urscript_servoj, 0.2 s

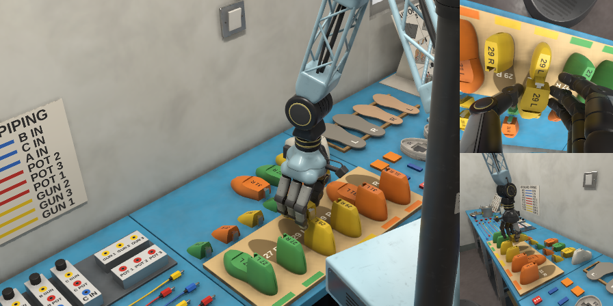R joints 10 32 17 133 -26 16 -84, 535 53 113, 4 4 -100, -41 91 2, 48, tips 0 -37 178, 30 50 178, 0 34 180, -30 35 179. Torso joints 529. Camera -557 700 1067, 78 -33 -53, -44 -89 -9
servoj([0.1679, 0.5529, 0.2953, 2.3136, -0.4539, 0.2783, -1.4734])
rq_move(175)
set_thumb([0.000, -0.037, 0.178])
set_index([0.030, 0.050, 0.178])
set_middle([0.000, 0.034, 0.180])
set_ring([-0.030, 0.035, 0.179])
set_torso([0.529])

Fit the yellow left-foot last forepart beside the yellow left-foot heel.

servoj([0.1555, 0.5644, 0.2808, 2.3145, -0.4630, 0.2612, -1.4656])
rq_move(200)
set_thumb([0.000, -0.028, 0.176])
set_middle([0.000, 0.025, 0.178])
set_ring([-0.030, 0.027, 0.178])
